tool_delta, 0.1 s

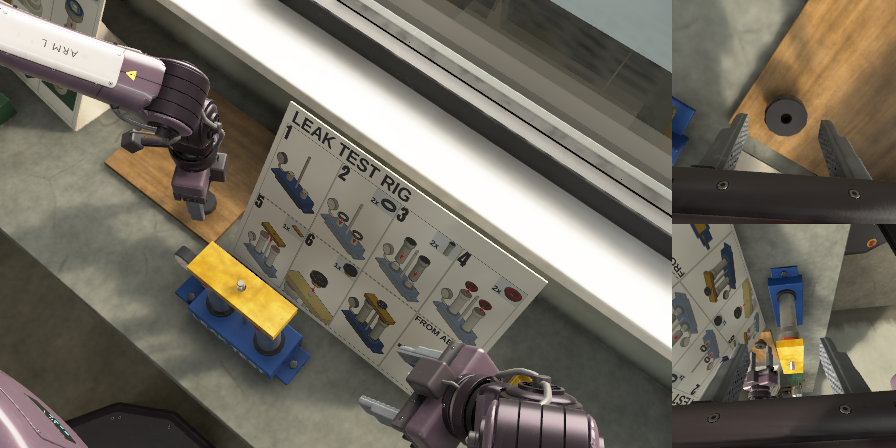R 129 703 155, -46 81 37, -63 0 -78, 64. L -133 909 496, 0 100 0, 12 0 99, 64. Base. Camera 970, 9 89 44, 100 -10 0

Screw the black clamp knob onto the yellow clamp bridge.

R500500500 L501501514500500500490 B500500500
